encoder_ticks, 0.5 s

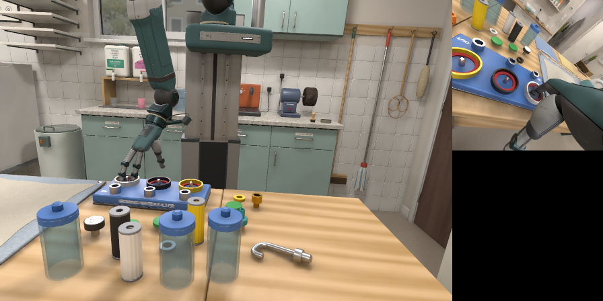R joints 36 83 116 -51 0, 360 -197 42, -6 5 -100, 81 -58 -8, 96, tips 15 -13 123, 21 109 123, 5 134 117. Torso joints 980. Base. Camera 1137 -35 325, -96 9 -26, 8 100 5
2454,2995,3364,1463,2048,96,15,-13,123,21,109,123,5,134,117,980,0,0,2048

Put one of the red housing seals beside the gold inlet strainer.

2454,2995,3362,1469,2048,96,15,-13,123,21,106,124,2,139,112,980,0,0,2048
